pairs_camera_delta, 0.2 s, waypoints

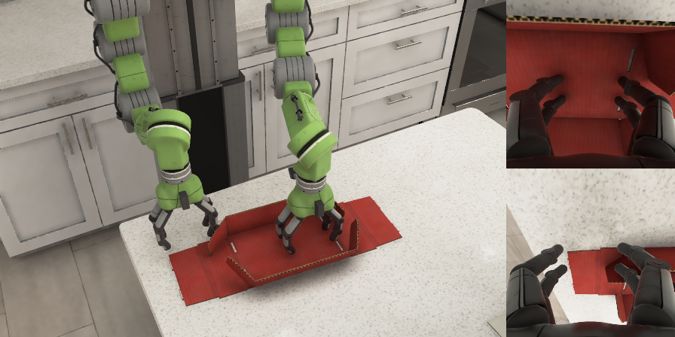R -142 136 1210, 6 81 58, 93 -25 25, 80, tips 18 -48 147, 18 48 147, -18 48 147, -18 -48 147. L 120 148 1229, 3 77 64, 93 -25 25, 79, tips 18 48 147, 18 -48 146, -18 -48 146, -18 48 146. Base. Camera 923, -3 -77 -64

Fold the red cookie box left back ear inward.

R: position x=+21 y=+13 z=-18 rotation rx=-0.4 ry=+0.2 rz=+0.1 grip=+1 thumb thumb_x=+0 thumb_y=+0 thumb_z=+0 index index_x=+0 index_y=+0 index_z=+0 middle middle_x=+0 middle_y=+1 middle_z=+0 ring ring_x=+0 ring_y=+0 ring_z=+0 | L: position x=+0 y=+8 z=+11 rotation rx=+0.8 ry=-0.3 rz=+0.1 grip=+4 thumb thumb_x=+0 thumb_y=+0 thumb_z=+0 index index_x=+0 index_y=-3 index_z=+1 middle middle_x=+0 middle_y=-1 middle_z=+0 ring ring_x=+0 ring_y=+1 ring_z=+0 | base forward=+0 left=+0 turn_left=+0.0
